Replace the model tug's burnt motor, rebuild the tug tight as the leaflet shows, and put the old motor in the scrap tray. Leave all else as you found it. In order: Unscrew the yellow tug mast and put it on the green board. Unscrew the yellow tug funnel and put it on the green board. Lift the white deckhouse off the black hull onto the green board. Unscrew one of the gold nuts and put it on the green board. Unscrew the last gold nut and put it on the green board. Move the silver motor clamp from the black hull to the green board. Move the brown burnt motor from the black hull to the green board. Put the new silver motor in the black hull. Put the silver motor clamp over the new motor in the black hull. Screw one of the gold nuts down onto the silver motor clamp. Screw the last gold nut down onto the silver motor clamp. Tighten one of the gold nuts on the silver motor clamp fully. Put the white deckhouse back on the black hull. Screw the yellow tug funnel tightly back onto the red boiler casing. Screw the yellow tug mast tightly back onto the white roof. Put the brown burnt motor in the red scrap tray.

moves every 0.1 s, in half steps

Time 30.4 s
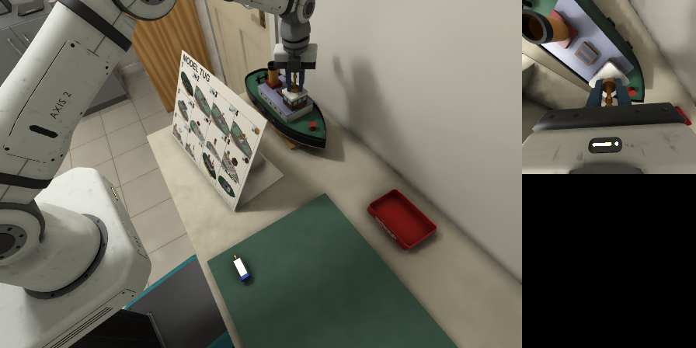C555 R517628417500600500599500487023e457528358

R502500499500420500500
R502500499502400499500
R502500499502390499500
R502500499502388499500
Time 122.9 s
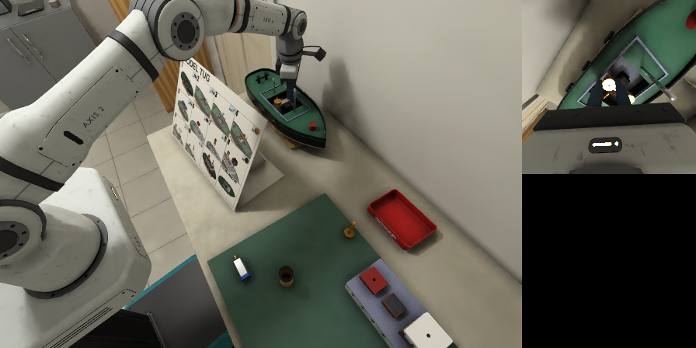C555 R515646433500600500487500401022e458550369

R501500497500406500500
R502500499500428500514
R502500499500458500509
hold
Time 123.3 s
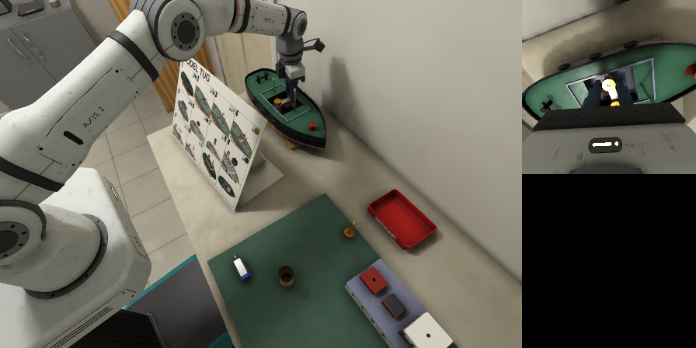C555 R515647433500600500531500405031e458550369

hold
hold
hold
R500498500500526500500
R500498500500556500500
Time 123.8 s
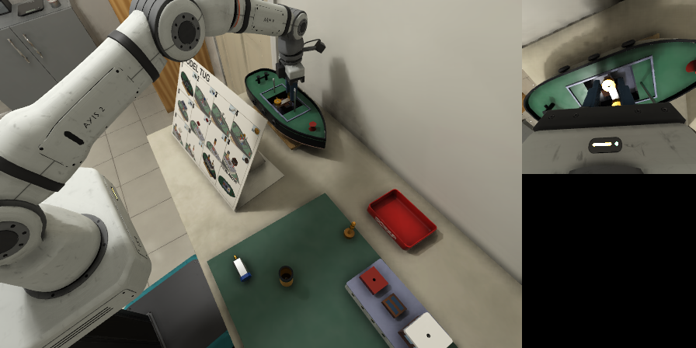C555 R515646433500600500519500402031e458551369

R498498501500582500500
R499500498500600500500
R499500498500608500500
R500500500500610500500
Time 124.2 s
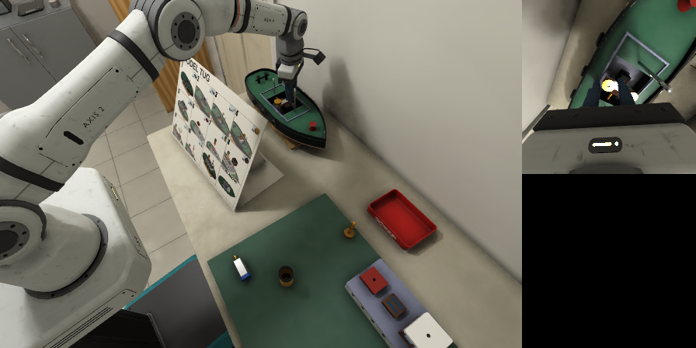C555 R515646432500600500451500413031e458550368

R498498501500610500500
R498500501500610500500
R500500500500610500500
R499500498500610500500
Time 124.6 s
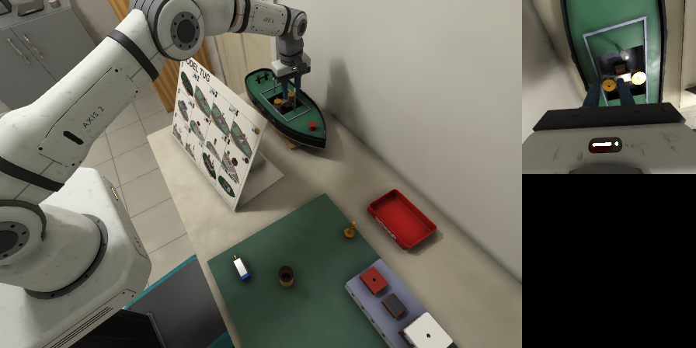C555 R515647433500600500404500473031e458550368

R499500498498612501500
R500498500498612501500
R500500500500610500500
R500500500500610500500
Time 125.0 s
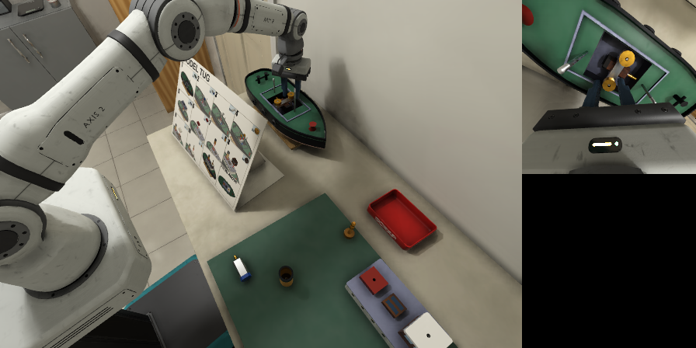C555 R515647433500600500409500541031e458550369

R500498500500610500500
R500498500500610500500
R500500500500610500500
R499500498500610500500
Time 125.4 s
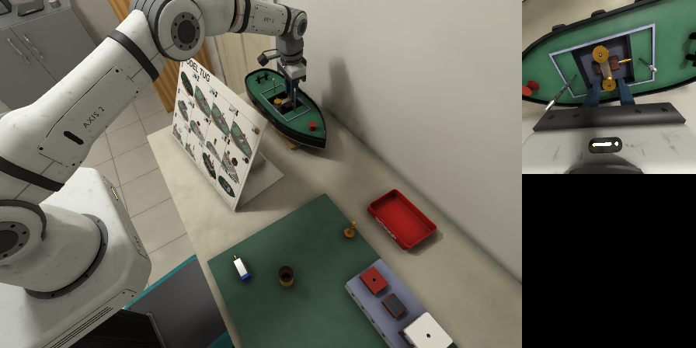C555 R515647433500600500474500596031e458550369

R499500498500610500500
R500498500500610500500
R500498500500612500500
R500500500500612500500
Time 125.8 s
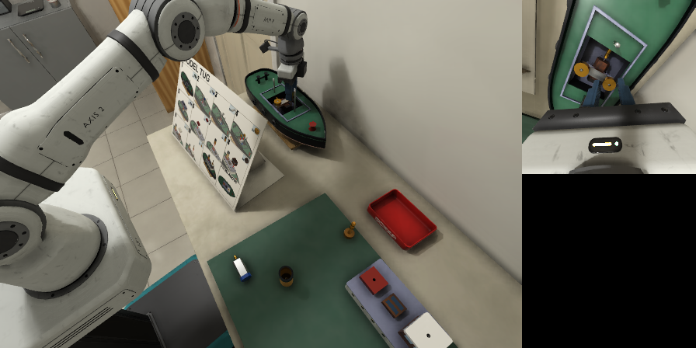C555 R515646433500600500550500587031e458550368

R500500500500610500500
R500500500500610500500
R500498500500610500500
R500500500500608500500
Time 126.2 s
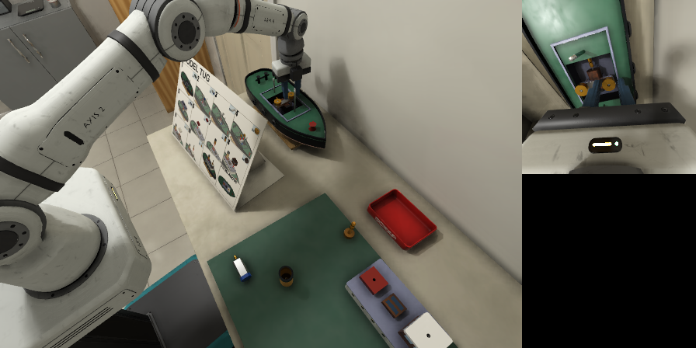C555 R515646433500600500597500526031e458550368

R498498501500592500500
R498500501500572500500
R500498500500542500500
hold
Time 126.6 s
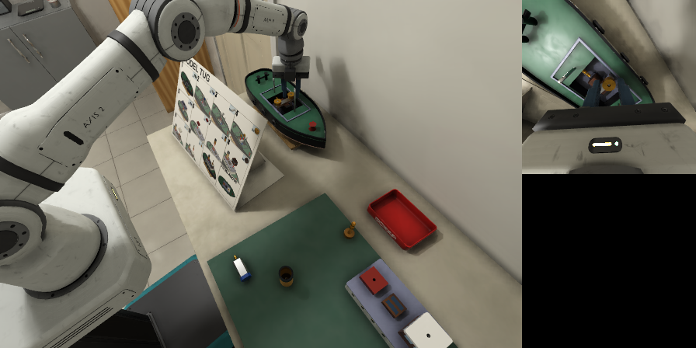C555 R515646433500600500599500484031e458550368

hold
R499500498500500500485
hold
hold
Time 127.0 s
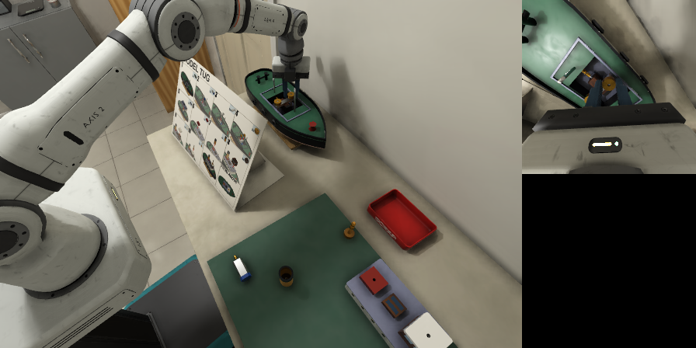C555 R515647433500600500598500482024e458550368

hold
R500498500500494500500
R500498500500474500500
R500498500500446500490
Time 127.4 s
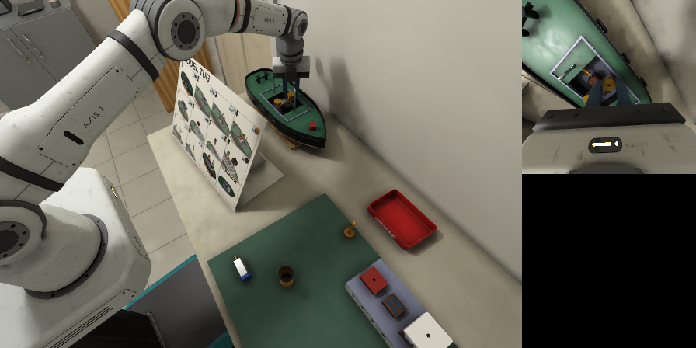C555 R515647433500600500600500494024e458550368

R500498500500418500500
R500498500502400499500
R500498500502392499500
R500498500500390500500
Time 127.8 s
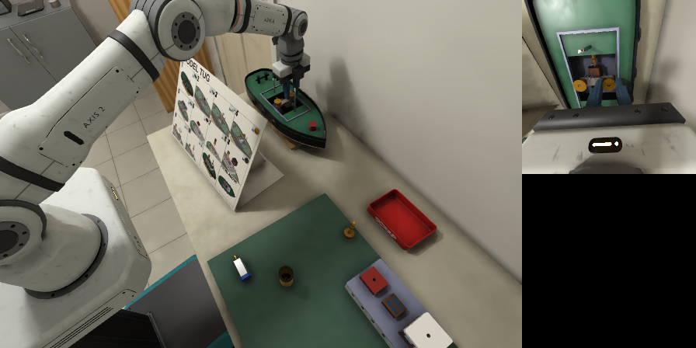C555 R515646433500600500579500561024e458550368

R498498501500390500500
R498498501502390499500
R498498501502390499500
R497498499502390499500
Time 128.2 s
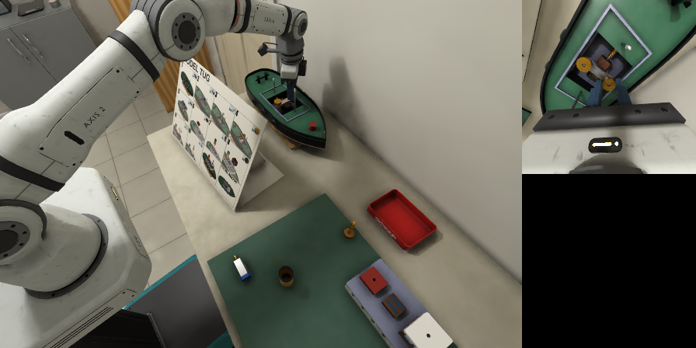C555 R515646433500600500513500599024e458550369

R497498499502390499500
R497498499500388500500
R497498499500388500500
R499498498501390502500
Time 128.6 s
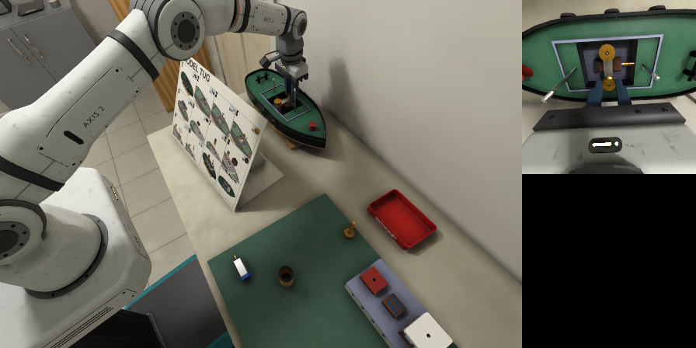C555 R515646433501600500439500579024e458550369

R499498498501390502500
R499498498500390500500
R499498496500390500500
R499498496500390500500
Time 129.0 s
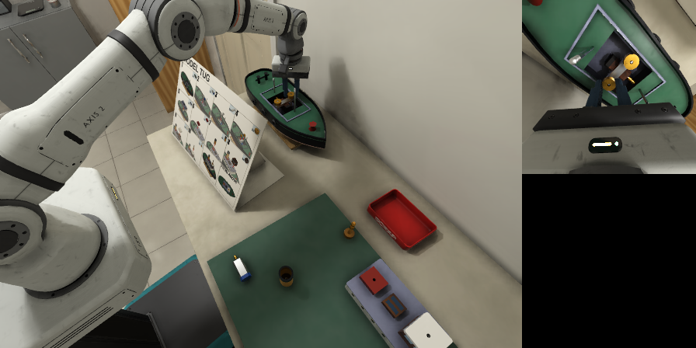C555 R515646433500600500401500513024e458550369

R499498496500390500500
R499498496500388500500
R501498497500388500500
R501498497500390500500
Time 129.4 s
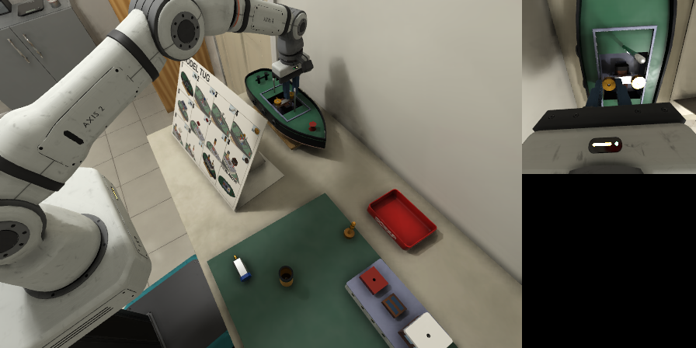C555 R515646433500600500421500438024e458550369

R501498497500390500500
R501498497500390500500
R501498497500390500500
R501498497500392500500
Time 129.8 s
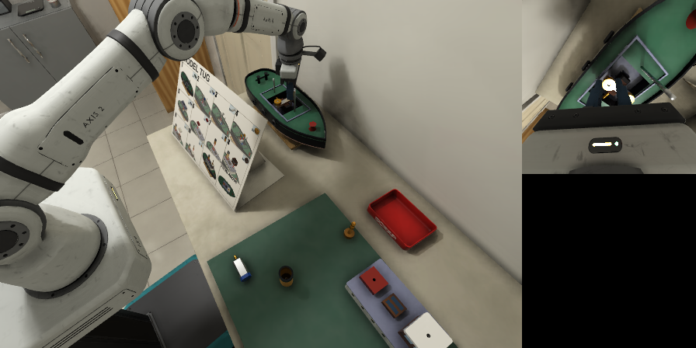C555 R515646433500600500487500401024e458550369

R501498497500406500500
R502500499500428500515
R502500499500458500508
hold
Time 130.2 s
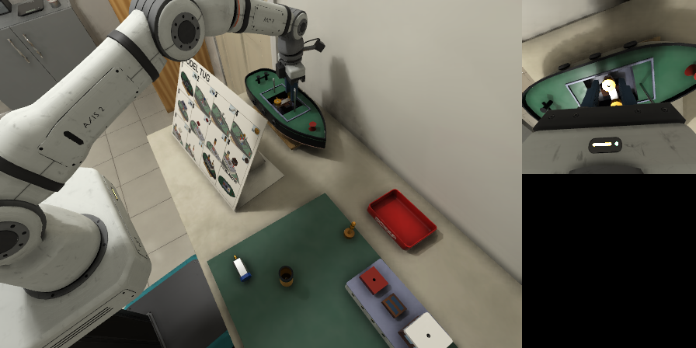C555 R515646433500600500531500405039e458550369

hold
hold
hold
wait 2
R500498500500526500500
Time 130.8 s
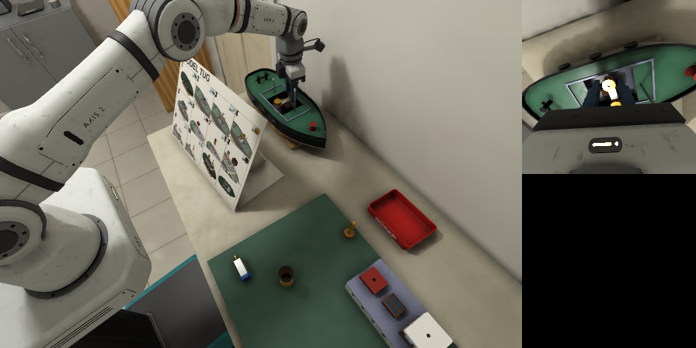C555 R515646433500600500531500405032e458550369

R500498500500554500500
R499498498500582500500
R499500498500600500500
R500500500500610500500
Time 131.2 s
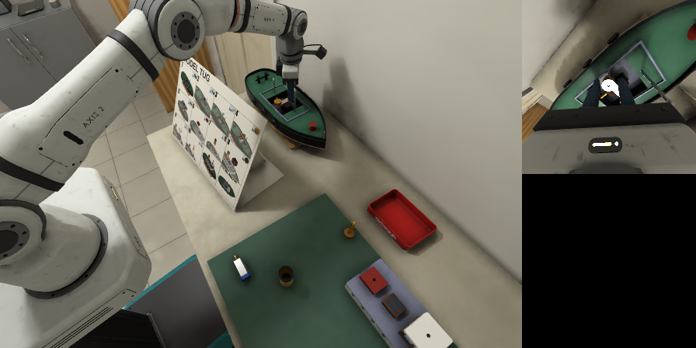C555 R515646433500600500488500401032e458550368

R500500500500610500500
R500498500500610500500
R497498499500610500500
R497500499498610501500
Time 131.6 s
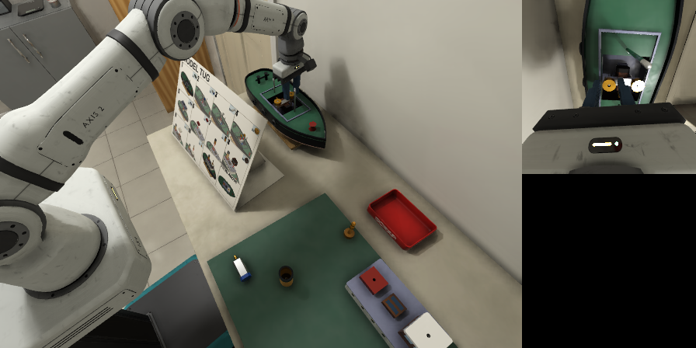C555 R515646433500600500416501446032e458550368

R500500500498610501500
R500500500500610500500
R500498500500612500500
R500498500500612500500
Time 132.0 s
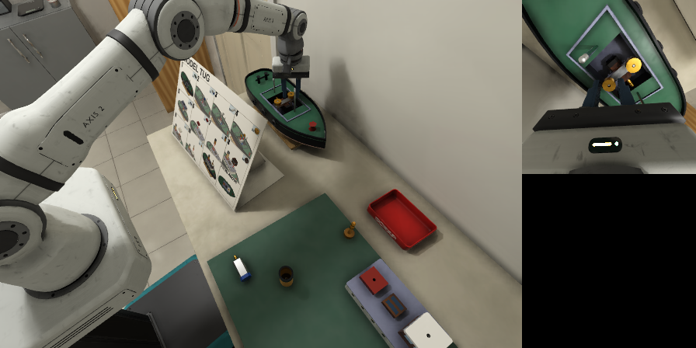C555 R515646433500600500402500522032e458550368

R500500500500610500500
R500500500500610500500
R499498498500610500500
R500500500500610500500
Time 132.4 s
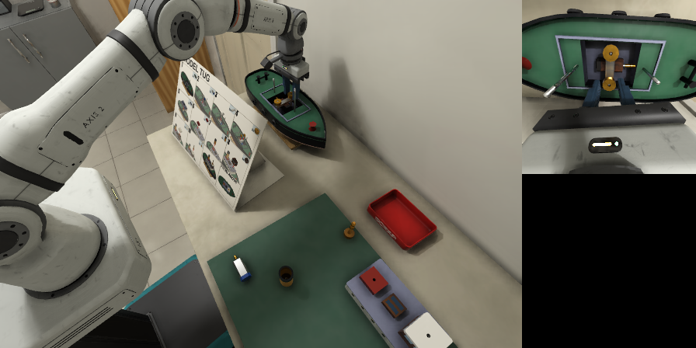C555 R515646433500600500447500585032e458550368

R500500500500610500500
R500500500500610500500
R499498498500610500500
R500498500500610500500
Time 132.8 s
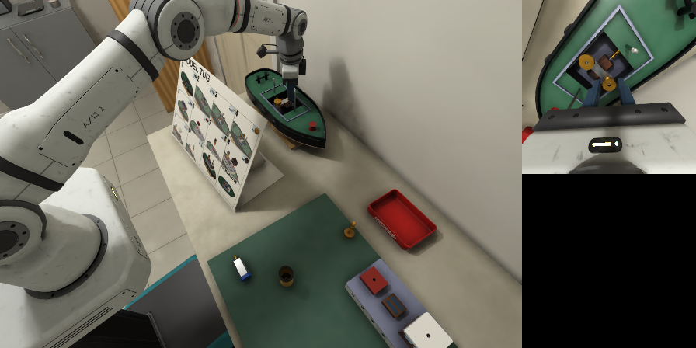C555 R515646433500600500522500598032e458550368

R500500500500612500500
R498500501500612500500
R498500501500610500500
R500498500500610500500
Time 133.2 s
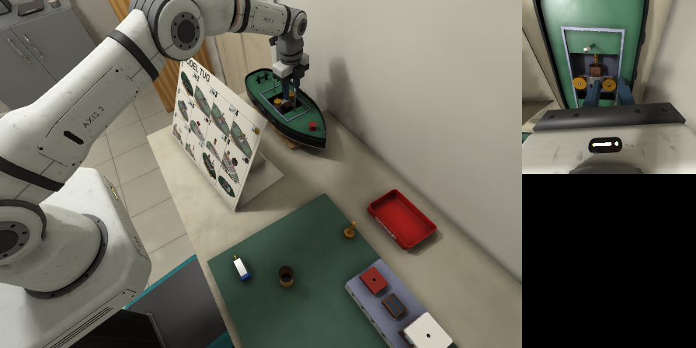C555 R515646433500600500585500553032e458550369

R500500500500608500500
R500500500500592500500
R500500500500572500500
R499498498500542500500
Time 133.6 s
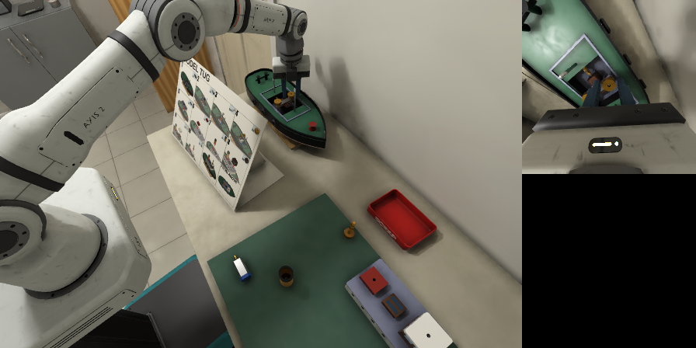C555 R515646433500600500599500490032e458551369

hold
R500498500
R500500500500500500485
hold
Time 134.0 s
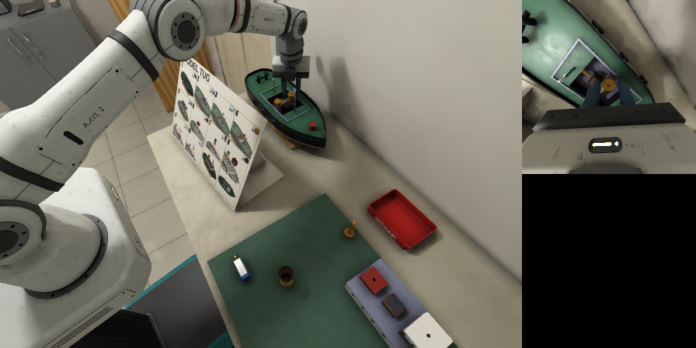C555 R515646433500600500598500483032e458550368

hold
hold
hold
hold
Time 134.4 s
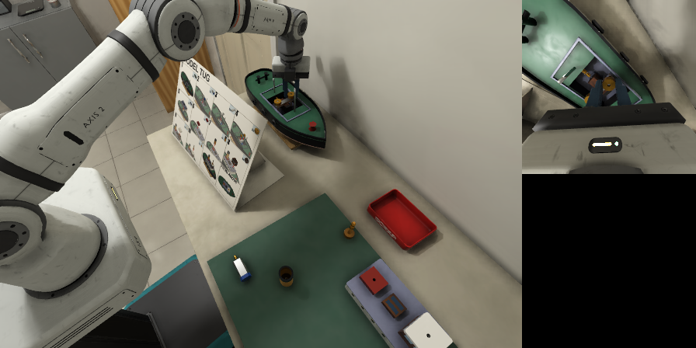C555 R515646433500600500598500482023e458550368

R500498500500496500500
R500498500500474500490
R500498500502446499500
R500498500502418499500
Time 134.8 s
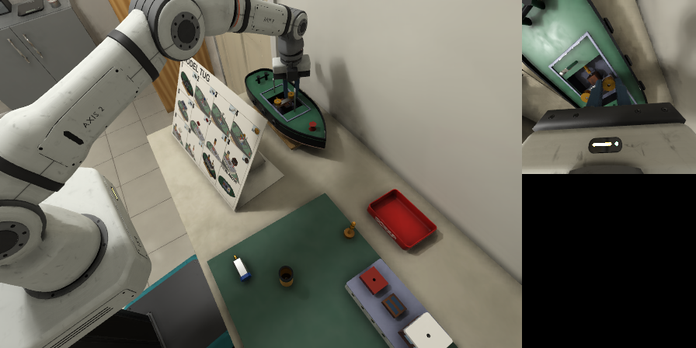C555 R515646433500600500600500501022e458550368

R500498500500400500500
R500498500500392500500
R500498500500390500500
R500498500500390500500
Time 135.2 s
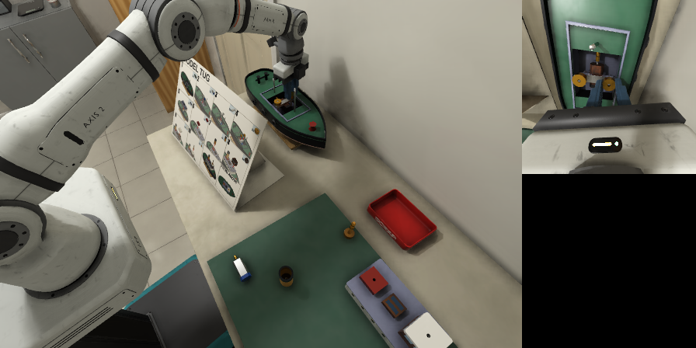C555 R515646433500600500573500568022e458550368

R500498500500390500500
R499498498502390499500
R499498498502390499500
R499498498500388500500
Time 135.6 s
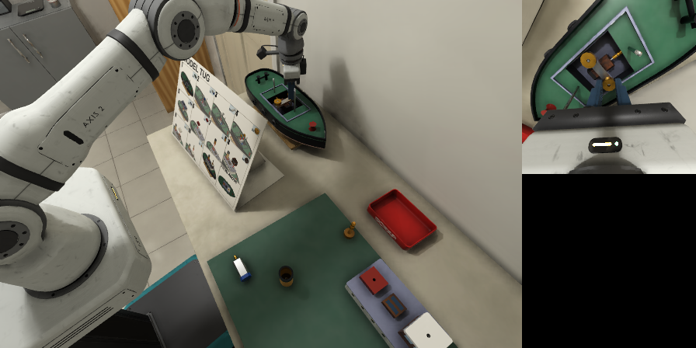C555 R515646433500600500494500600022e458550368

R499498498500388500500
R499498498500390500500
R499498498500390500500
R499498498500390500500
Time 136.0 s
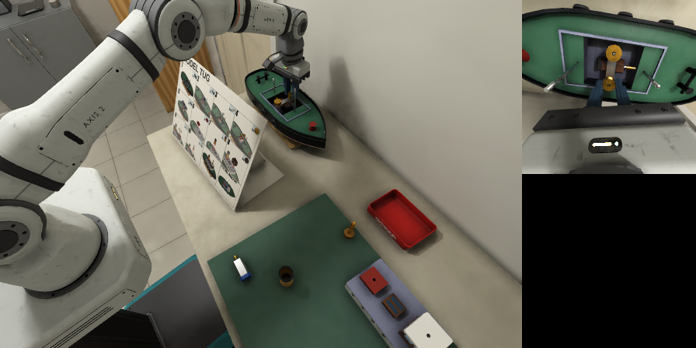C555 R515646433500600500425500566022e458550368

R499498498500390500500
R499498498500390500500
R499498498500388500500
R499498498502388499500
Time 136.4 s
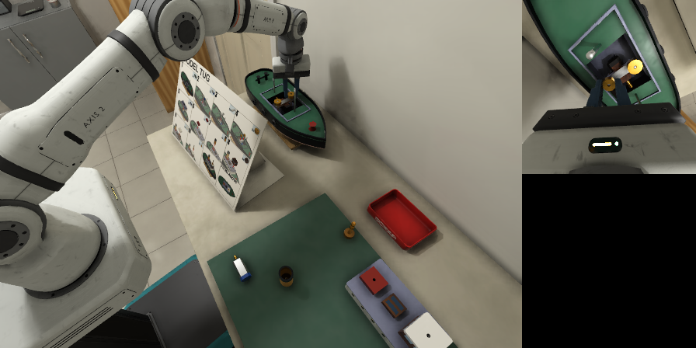C555 R515646433500600500400500493022e458550369

R499498498502390499500
R499498498500390500500
R501498497500390500500
R501498497500390500500
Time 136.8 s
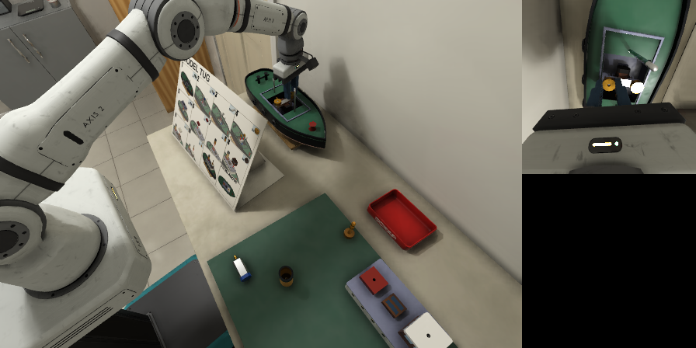C555 R515646433500600501434500425022e458550368

R501498497500390500500
R501498497500388500500
R501498497500392500500
R501498497500406500500
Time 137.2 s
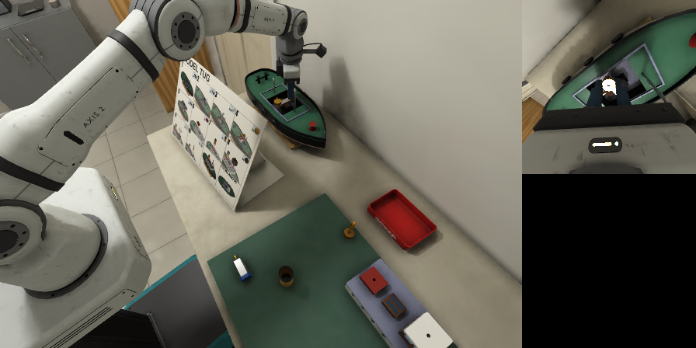C555 R515646433500600500505500400022e458550368

R501498497502428499500
R502496499502458499500
R500494500
hold
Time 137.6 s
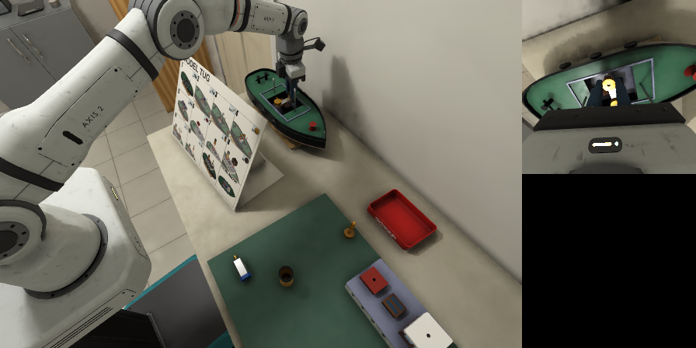C555 R515646433500600501531501405022e458550368

hold
hold
R499484498
R499464498
R500434500
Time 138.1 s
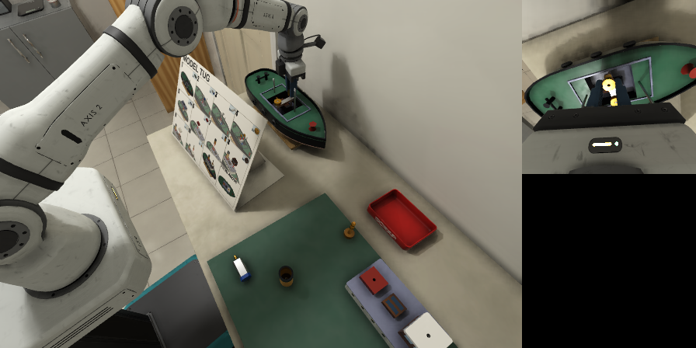C555 R515642432500600501531501405022e458547368

R500414500
R500402496498504501500
R502408484498512501500
R511432462500532500500
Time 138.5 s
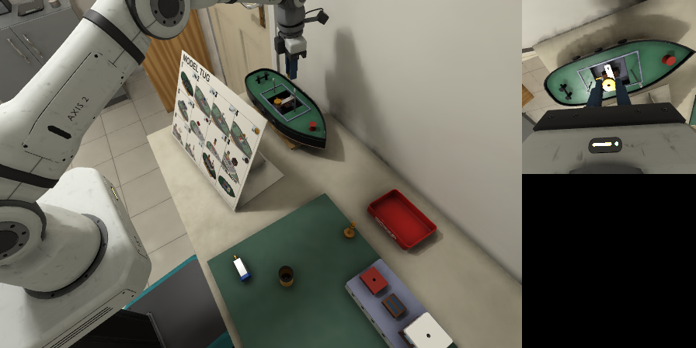C555 R515624431500600500527500404022e456538365

R517462438500554500500
R525494413500574500500
R527518402498586501500
R528534395498590501500
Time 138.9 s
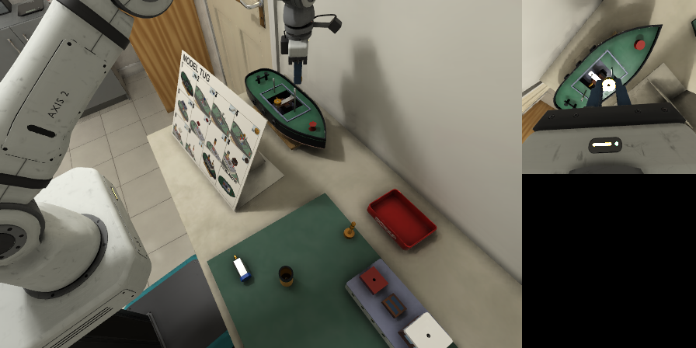C555 R519621415500600500479500402022e457526356

R526538396500590500500
R520540396500590500500
R516540395498592501500
R509540396498592501500
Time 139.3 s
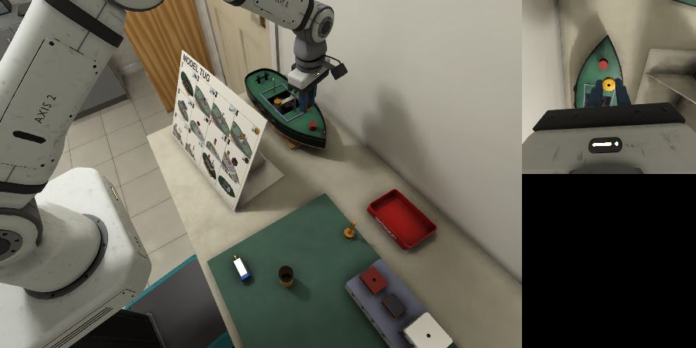C555 R524630394500600501424500435022e461520346

R505542395498592501500
R498540394500592500500
R494540395500592500500
R490542395498592501500
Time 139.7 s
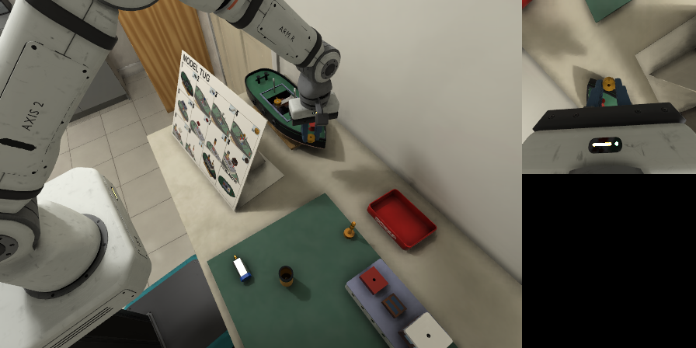C555 R523638372500600501400500495022e464516337

R488542395498592501500
R481540396498592501500
R477540395498592501500
R473540397498590501500
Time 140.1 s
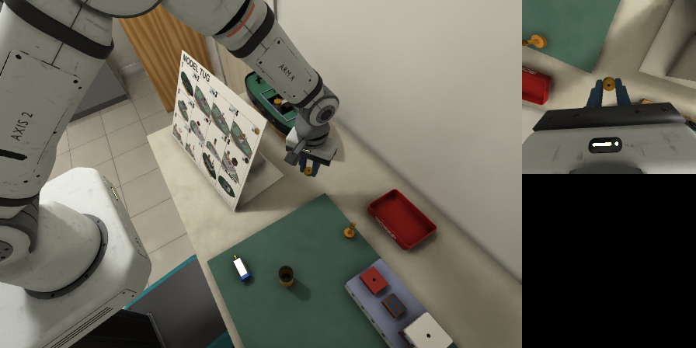C555 R520647351500600500418500557022e467514328

R475544400500588500500
R474552409500580500500
R476560421500570500500
R484560448498546501500
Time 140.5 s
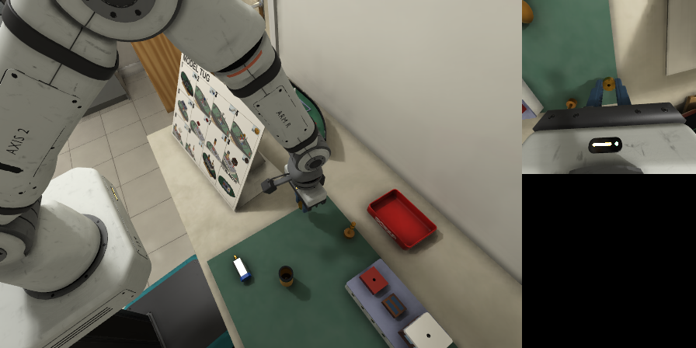C555 R514658332500600501463499593022e472516319

R493554475498522501500
R498540494
R500524500
R500510500
